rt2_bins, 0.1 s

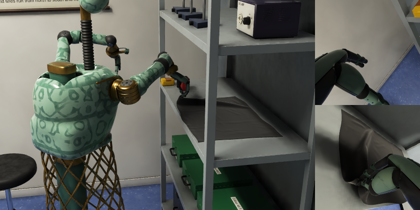R 506 -157 44, -1 0 -100, 16 -99 -1, 0, tips 13 41 101, 19 48 105, 2 40 101. L 458 212 117, 0 0 -100, -82 -57 0, 81, tips 13 10 103, 18 -89 104, 3 -89 105. Camera -1054 -1148 665, 76 55 -34, 59 -81 -1

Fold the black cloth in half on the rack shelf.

0 119 120 135 127 129 116 255 128 128 128 128 128 128 128 128 128 128 129 128 128 128 128 0 128 128 128 128 128 128 128 128 128
